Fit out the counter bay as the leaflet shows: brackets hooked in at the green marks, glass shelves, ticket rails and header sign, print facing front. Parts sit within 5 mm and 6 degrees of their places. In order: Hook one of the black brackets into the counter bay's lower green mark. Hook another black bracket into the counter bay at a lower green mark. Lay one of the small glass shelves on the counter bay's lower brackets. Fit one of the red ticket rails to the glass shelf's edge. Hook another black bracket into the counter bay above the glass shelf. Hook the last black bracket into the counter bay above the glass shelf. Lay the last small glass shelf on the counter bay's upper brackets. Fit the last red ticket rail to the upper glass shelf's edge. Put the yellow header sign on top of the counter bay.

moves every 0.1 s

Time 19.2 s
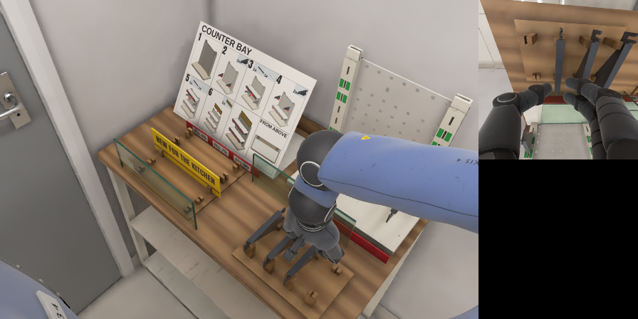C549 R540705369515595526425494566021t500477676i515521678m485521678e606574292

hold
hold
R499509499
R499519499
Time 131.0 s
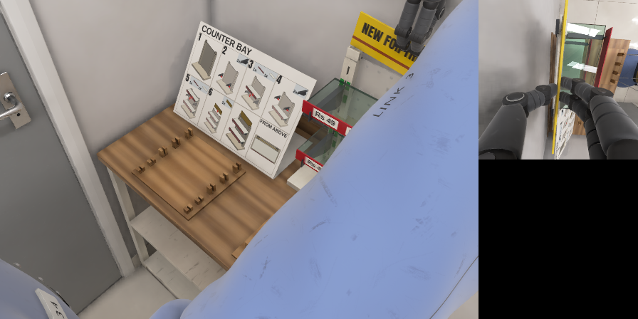C549 R586619433505600501435504424000t500489676i515510678m485510678e566518322

R498497498
R498497497
R498497497500499500500
hold
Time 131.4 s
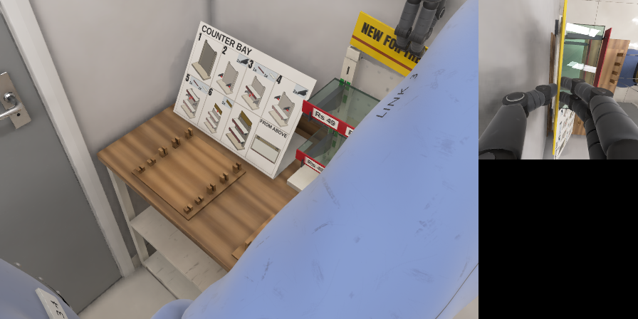C549 R585619432505600502436504424000t500489676i515510678m485510678e567517320

R499498499
hold
hold
R498497500500500499500
R497496501499500498500
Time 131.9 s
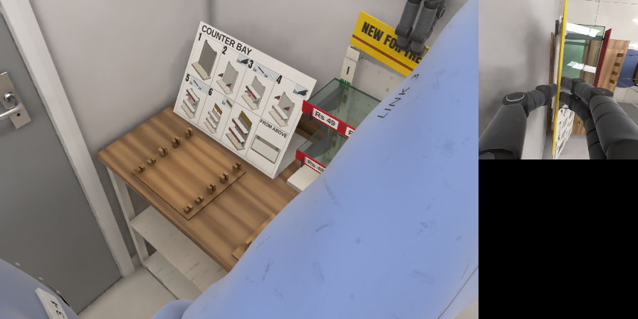C549 R585618432505600502436504423000t500489676i515510678m485510678e567517320

R497495501498500497500
R497495501497500497500
R498496500497500497500
R499498499498500497500
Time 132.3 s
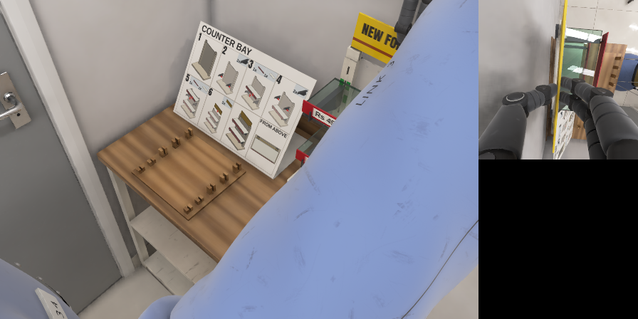C549 R585617432509600498436504423000t500489676i515510678m485510678e563516324

R500499498499500498500
R499499498499500499500
R498499499499500499500
R498499500
